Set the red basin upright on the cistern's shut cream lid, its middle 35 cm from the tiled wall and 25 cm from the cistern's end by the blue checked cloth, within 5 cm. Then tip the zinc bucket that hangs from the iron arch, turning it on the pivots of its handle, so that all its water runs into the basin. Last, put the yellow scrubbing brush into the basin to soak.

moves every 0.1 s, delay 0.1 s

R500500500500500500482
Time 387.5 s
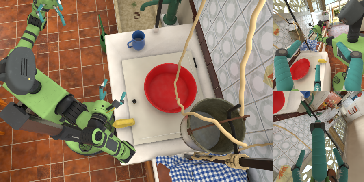C572 R472698316526529592405491530102e484744249 L410676390541507409412478458102e353733431

R506504500500500504500
R515510499500501510500
R526518500500503517500
R535527501500504523500
R540538504499506527500
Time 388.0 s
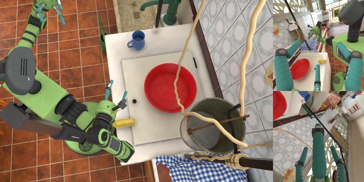C572 R477701316524532592407480532084e483747249 L410676390541507409412478458102e353733431

R541549507498508529500
R540558511497511529500
R539564513496514528500
R537567514494516527500e473530494
R536569513493517525500e474523492
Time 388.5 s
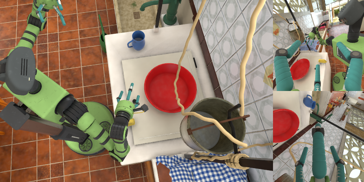C572 R494722320520544588427447544084e476763250 L410676390541507409412478458102e353733431

R533571513492519523500
R532572512491520521500
R529573511490522519500
R528574510489524517500
R527574508488526514500
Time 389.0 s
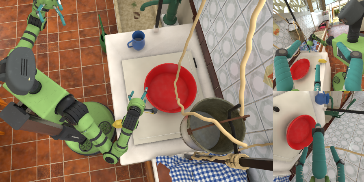C572 R507751325526561575461435566084e467770247 L410676390541507409412478458102e353733431

R527574505487527512500
R530573502486527510500
R534571500486527508500
R538568498485527505500
R541566497485526503500
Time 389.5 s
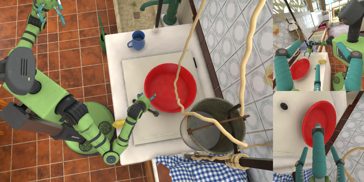C572 R519781327537578550500446584084e465771246 L410676390541507409412478458102e353733431

R541562496485524501500
R539556496486521500500
R535548496488518499500
R530539496489515499500e518499521
R521528497492510499500e513500517
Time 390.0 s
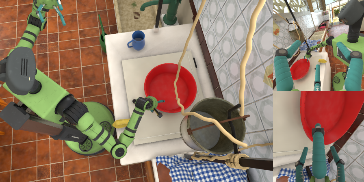C572 R534806326546586521528463589084e473770253 L410676390542507409412478458102e353733431

Re508499510
hold
R502500500500501499500
hold
hold
